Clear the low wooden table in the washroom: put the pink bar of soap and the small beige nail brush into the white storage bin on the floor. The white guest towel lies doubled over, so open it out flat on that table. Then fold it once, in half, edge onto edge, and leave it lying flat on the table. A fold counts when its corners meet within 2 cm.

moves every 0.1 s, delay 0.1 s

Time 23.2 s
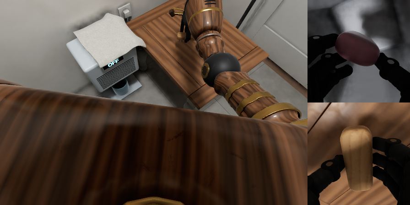C569 R542648398501600502508498600030t500475645i523523646m500523646r477523646e548591311 L392750310513599490422516560031t500528644i523467647m500479646r477485644e407627264 E508569

R500519499e500521500 L500520500e500521499
R500519499e500521500 L500520500e500520499
R500520500e501520500 L500519500e500520499
R500519500e501520500 L500518500e499520498
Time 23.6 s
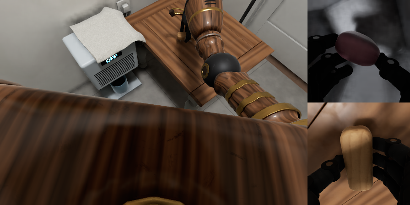C569 R542648398501600502508498600030t500475645i523523646m500523646r477523646e548591311 L392750310513599490422516560031t500528644i523467647m500479646r477485644e407627264 E508569

R501515500e500520500 L500515500e497520493
R500509500e500516500 L500510500e496515492
R500503500
hold
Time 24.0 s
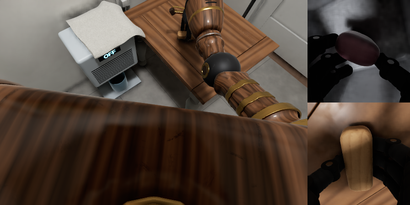C569 R542646398501600502508498600030t500475645i523523646m500523646r477523646e548591311 L392748310513599490422516560031t500528644i523467647m500479646r477485644e406627261 E508569

hold
R500501500 L500500500
R501500500 L501500501
Rt500517495i500491498m500490498r500490497 L501500502t500485496i500521494
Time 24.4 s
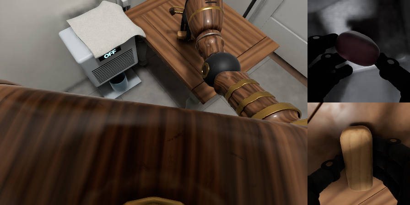C569 R542646398501600502508498600030t500475645i523523646m500523646r477523646e548592311 L392748310513599490422516560031t500528644i523467647m500479646r477485644e406628261 E508569

R501500500t500506498i500496499m500496499r500496499 Lt500494499i500508499m500501500
Rt500499500i500501500m500501500r500501500 Lt500501500i500499500m500499500r500499500
Rt500498500i500502500m500502500r500502500 Lt500502500i500498500m500498500r500498500
R499499499t500497500i500503500m500503500r500503500 L499499499t500503500i500498500m500496500r500496500
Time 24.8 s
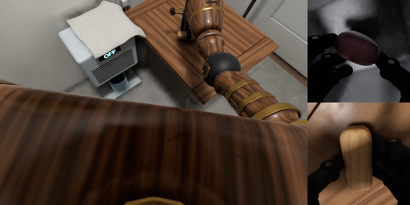C569 R542646398501600502508498600033t500473645i523524647m500524647r477524647e548592311 L392748310513599490422516560034t500530645i523465647m500478646r477485644e406628262 E508569

Rt500497500i500504500m500504500r500504500 Lt500504500i500497500m500495500r500495500
Rt500489500i500510500m500510500r500510500 L500500499t500512500i500490499m500484500r500481502
R500500500t500491500 Lt500512500r500481502
Ri500507500m500507500r500507500 Lt500507500i500496499r500483502
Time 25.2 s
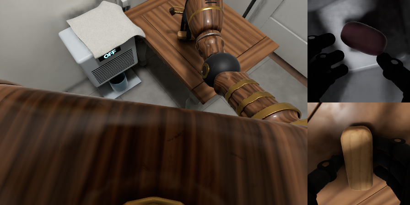C569 R542646398501600502508498600041t500470645i523529647m500529647r477529647e548592311 L392748310513599490422516560044t500534645i523461647m500473646r477479645e406628262 E508569

Li500502500
Ri500502500m500502500r500502500 Li500506500
Lr500498500
Li500503500
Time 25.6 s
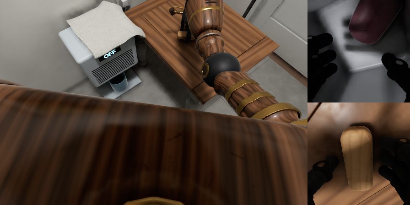C569 R542646398501600502508498600055t500463645i523535647m500535647r477535647e548592311 L392748310513599490422516560061t500541645i523459647m500462646r477462647e406628262 E508569

Lr500499500
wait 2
R500499500 L500499500
R500495500e500495500 L500495500e500495500
R500489500e500489500 L500489500e500489500
R500483500e500484500 L500484500e500483501
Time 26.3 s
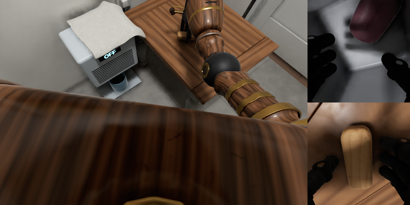C569 R542646398501600502508498600055t500463645i523536647m500536647r477536647e548592311 L392748310513599490422516560062t500541645i523461647m500462646r477462647e406628261 E508569

R500480499e500481500 L500479500e499480499
R500475499e500479500 L500475500e497478495
R500474499e500479500 L499474500e497478494
R500476500e500479501 L500477500e498479497
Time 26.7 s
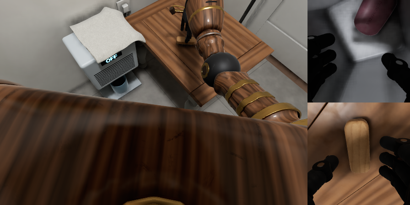C569 R542644398501600502508498600055t500463645i523536647m500536647r477536647e548593311 L392747310513599490422516560062t500541645i523461647m500462646r477462647e405629260 E508569

R500480500e500479500 L500479500e500480500
R499480501e500478501 L500480500e500479500
R499480500e500479501 L499480500e500480501
R499480500e500480500 L500480500e500480500
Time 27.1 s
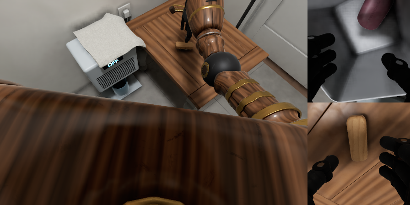C569 R542644398501600502508498600055t500463645i523536647m500536647r477536647e547591311 L392746310513599490422516560062t500541645i523461647m500462646r477462647e405627259 E508569

R500481500e500480500 L500481500e501480501
R500480500e500480500 L500480500e500480501
R501480499e500481500 L500479500e500480500
R501480499e501481499 L500479500e500480500
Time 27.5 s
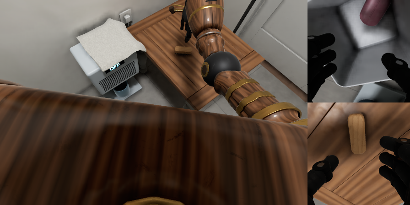C569 R542644398501600502508498600055t500463645i523536647m500536647r477536647e547592312 L392746310513599490422516560062t500541645i523461647m500462646r477462647e405628260 E508569

R501480499e501480500 L501480500e501480501
R500479500e500479500 L501480500e501480501
R500479500e500479500 L500479500e500480500
R500479500e500480500 L500479500e500480500
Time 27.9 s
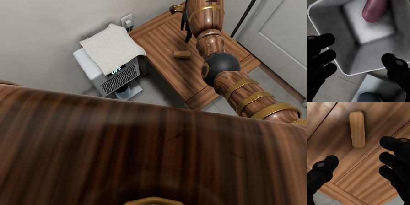C569 R542644398501600502508498600055t500463645i523536647m500536647r477536647e548592311 L392746310513599490422516560062t500541645i523461647m500462646r477462647e405627260 E508569

R500480500e500480500 L500480500e500480501
R500482500e501480500 L500483500e502480504
R500487500e501482500 L500487500e504482508
R500493500e501489500 L500493500e503489506
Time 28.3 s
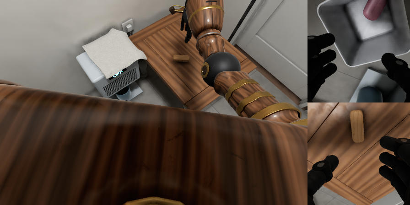C569 R542645398501600502508498600055t500463645i523536647m500536647r477536647e548593311 L392747310513599490422516560062t500541645i523461647m500462646r477462647e405629260 E508569

hold
hold
hold
hold
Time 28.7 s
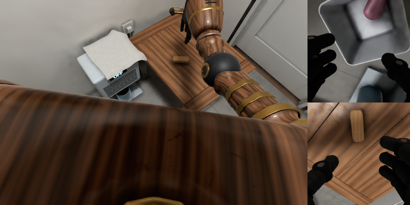C569 R542646398501600502508498600055t500463645i523536647m500536647r477536647e548592311 L392748310513599490422516560062t500541645i523461647m500462646r477462647e406628262 E508569

R505499500500504501500t500504500i500496500m500496500r500496500 L510496505500503501500
R510499501501509502500t500512500i500488500m500488500r500488500 L521492511500507501500
R514499501502513504500t500512500m500488500r500488500 L531488515500509501500
R517499501502515504500t500504500i500498500m500498500r500498500 L537484517500509501500
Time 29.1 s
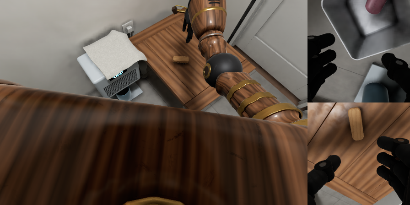C569 R544646398499600503514498599049t500466645i523532647m500532647r477532647e549592311 L396747312511599489425516564062t500541645i523461647m500462646r477462647e407628260 E508569

R519499501501516504500t500515496i500493498m500493498r500493498 L541480518501509500500
R519498501501517505500t500504499i500498500m500498500r500498500 L543478517502510499500
R519498501502518505500t500514496i500492498m500491498r500492498 L543476517502509499500
R521499501502518505500t500497502i500499501m500499501r500499501 L542475518501508498500
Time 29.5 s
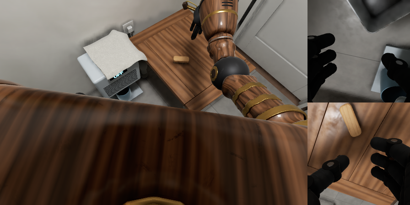C569 R552645399493600506538497592028t500478643i523524646m500524646r477524646e555595310 L414739320510599490435514575062t500541645i523461647m500462646r477462647e414631256 E508569

R521497501501518505500t500504500i500498500m500498500r500498500 L541473518502507498500
R520496500501517505500t500494502i500502501m500502501r500502501 L541471518502506498500
R520496499501517505500 L539471517502506498500
R520496499501517506500 L538470518503505497500
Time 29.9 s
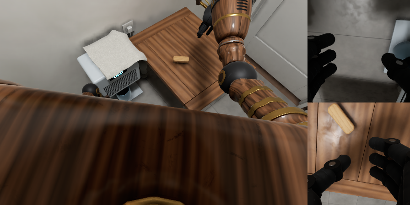C569 R562644399488599511564500577025t500479644i523522646m500522646r477522646e562598309 L434725329511599492445513582062t500541645i523461647m500462646r477462647e421634255 E508569

R520495499501517506500 L537470518503505497500
R519495499501517505500 L536470519502505497500
R519494498501517505500 L535470521502504497500
R520493498501518506500 L535470523503504496500
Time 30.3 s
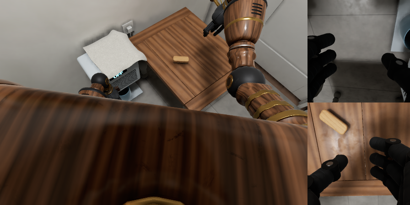C569 R570642399483597516582505557029t500476645i523523646m500522646r477523646e568601306 L450712337515599495452512587062t500541645i523461647m500462646r477462647e430636256 E508569

R520493498501518506500 L535471524503504496500
R520493497501517506500 L535472525502504495500
R520492496500517507500 L535473527502504495500
R520491496500517507500 L535474528503505495500
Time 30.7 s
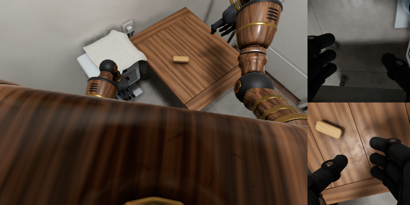C569 R579639398479595523594513533029t500476645i523523646m500522646r477523646e575603303 L466699348521598497458511590062t500541645i523461647m500462646r477462647e440636264 E508569

R519490495500516507500 L535475528503505495500
R519490494500516507500 L534476529502505495500
R519489494500517507500 L535476529502505495500
R518488494500517507500 L535477529502505495500
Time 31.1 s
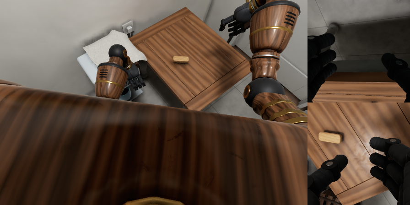C569 R588635396476593529597523509029t500476645i523523646m500522646r477523646e583605299 L482688361528596499466511593062t500541645i523461647m500462646r477462647e451633275 E508569

R518488493500516507500 L535477529503506495500
R518487492499516508500 L536476529503506495500
R517486492499516509500 L537476527502506495500
R516486491499516508500 L536476527502507496500
